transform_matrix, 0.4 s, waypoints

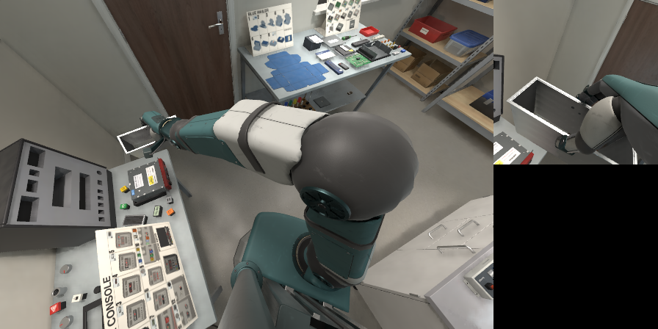R 225 622 431, -8 53 -85, 55 73 40, 51, tips 15 13 124, 21 79 125, 4 80 126. Base. Head 20 62. Camera 0 195 880, 45 16 -88, 34 -94 0
matrix: -0.828 0.554 -0.082 0.225 0.436 0.729 0.528 0.622 0.352 0.401 -0.845 0.431; gripper: 0.051; thumb: 0.015 0.013 0.124; index: 0.021 0.079 0.125; middle: 0.004 0.080 0.126
base: 0.000 0.000 0.000
head: 0.347 1.078

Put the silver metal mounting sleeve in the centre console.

matrix: -0.828 0.555 -0.081 0.224 0.437 0.728 0.528 0.622 0.352 0.402 -0.845 0.432; gripper: 0.036; thumb: 0.017 0.041 0.119; index: 0.020 0.060 0.121; middle: 0.004 0.066 0.122
base: 0.084 0.005 0.120
